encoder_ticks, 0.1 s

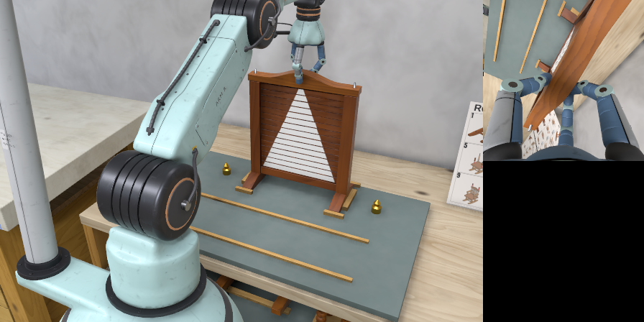R joints 1 47 38 2 90 -1, 645 -6 373, -3 3 -100, 100 -1 -3, 22, tips 0 -29 146, 5 13 140, -6 13 140. Torso joints 302. Base. Camera -459 -393 787, 77 40 -50, 45 -89 -3
2061,2583,2486,2067,3074,2040,22,0,-29,146,5,13,140,-6,13,140,302,0,0,2048

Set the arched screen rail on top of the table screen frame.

2061,2583,2487,2067,3074,2040,8,0,-25,144,3,10,138,-4,10,138,302,0,0,2048
